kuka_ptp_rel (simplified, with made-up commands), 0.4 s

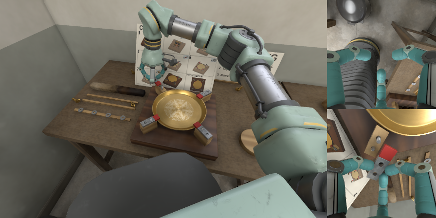R joints 95 24 -84 75 -126 118 87, 584 -122 918, 1 6 -100, -26 96 6, 19, tips 0 -23 133, 9 10 130, -11 11 130. L joints 103 72 -85 103 -131 133 -2, 423 439 952, 0 -1 -100, 97 26 0, 42, tips 0 29 133, 25 -15 132, -25 -14 133. Torso joints 255. Base. Head -17 49. Camera 100 -21 1288, 63 -20 -75, -30 -95 0

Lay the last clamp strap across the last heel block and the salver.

R: PTP_REL {A1 -0.81, A2 4.18, A3 0.53, A4 3.69, A5 1.74, A6 1.07, A7 -0.05}
R: GRIP(4.2)
L: GRIP(42.1)
